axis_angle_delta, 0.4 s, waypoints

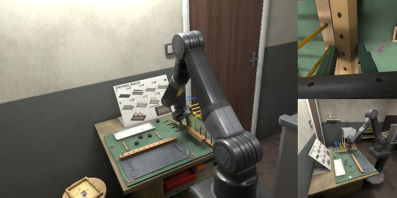R 554 -118 64, 1 -22 -98, -1 98 -22, 35. Base. Camera -362 469 690, 86 -35 -37, -41 -91 -10

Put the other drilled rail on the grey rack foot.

position: -3.5 5.4 2.8; rotation: -0.24 0.07 -0.97 19.8; gripper: 2.5
base: 0.0 0.0 0.0
